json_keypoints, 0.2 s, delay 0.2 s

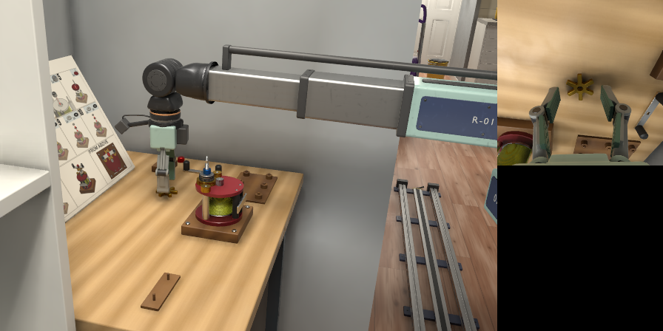R 820 -132 31, 0 0 -100, 7 -100 0, 60. Base. Camera 557 847 466, 8 -93 -36, -99 -10 4
{"arm": {"points": [820.0, -132.2, 150.8, 817.3, -92.3, 30.7, 822.8, -172.4, 30.8]}, "base": [0.0, 0.0, 0.000]}

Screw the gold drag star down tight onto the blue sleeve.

{"arm": {"points": [820.0, -132.5, 140.6, 798.3, -98.9, 20.6, 842.0, -166.3, 20.7]}, "base": [0.0, 0.1, 0.000]}
